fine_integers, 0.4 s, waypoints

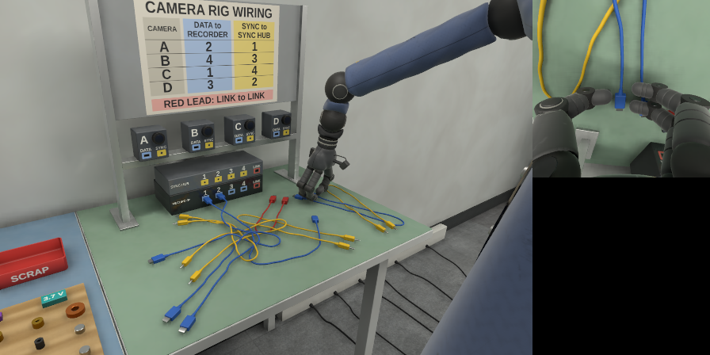R 862 -362 806, 13 8 -99, -29 96 4, 27, tips 0 -25 159, 15 25 160, -15 24 160. Base. Camera 63 336 1296, 78 -50 -38, -53 -85 2
86236,-36208,80577,-4331,29666,907,2729,0,-2549,15892,1517,2453,15978,-1517,2408,15970,0,0,0

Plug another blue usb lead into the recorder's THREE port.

86329,-36185,80528,-4327,29667,883,1734,0,-2049,15897,1517,1776,16050,-1517,1924,16073,5,1,1
